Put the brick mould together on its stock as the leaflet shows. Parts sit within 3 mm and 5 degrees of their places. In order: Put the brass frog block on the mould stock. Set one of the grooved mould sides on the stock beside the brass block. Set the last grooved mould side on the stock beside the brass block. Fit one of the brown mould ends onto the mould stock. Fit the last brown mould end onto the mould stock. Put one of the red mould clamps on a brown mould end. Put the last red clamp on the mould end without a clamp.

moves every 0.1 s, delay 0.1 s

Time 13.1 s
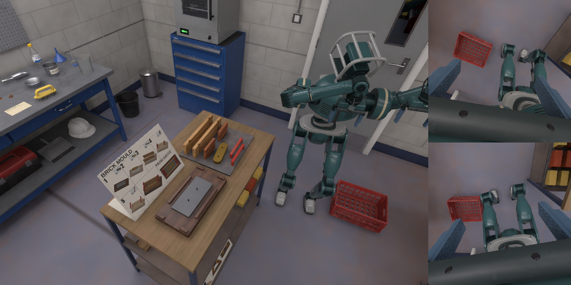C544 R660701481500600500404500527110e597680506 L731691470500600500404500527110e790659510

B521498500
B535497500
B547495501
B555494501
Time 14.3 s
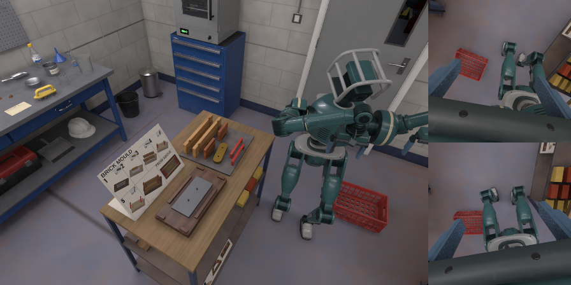C544 R639701427500600500404500527110e577680451 L710692416500600500404500527110e770659457

B515499500
B506500498
B505502493
B510504484
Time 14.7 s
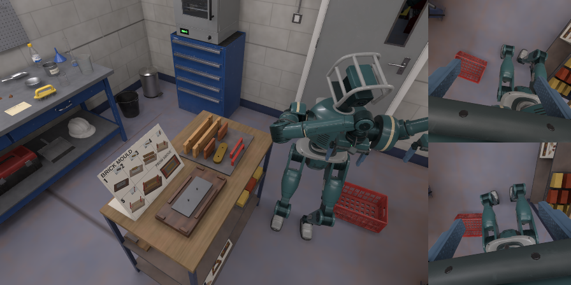C544 R636701420500600500404500527110e574680444 L707691408500600500404500527110e767659449

B518506475
B524507466
B530509458
B536511450
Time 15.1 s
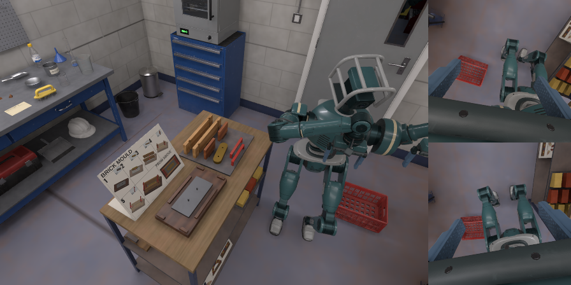C544 R633701416500600500405500532110e570680443 L703691401500600500405500532110e763659436

B541512444
B545513437
B549514432
B553515427
